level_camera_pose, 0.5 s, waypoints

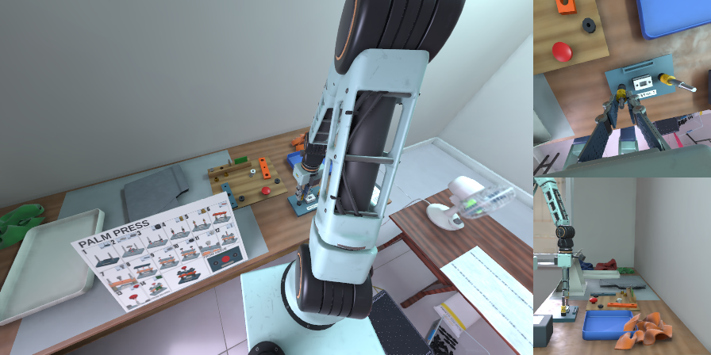R 151 633 419, 0 100 0, 92 0 40, 19. Base. Camera 736, 0 78 63, 100 0 0
R538658355500600500592500540019 B500500500

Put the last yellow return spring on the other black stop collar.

R538662355500600500592500540000
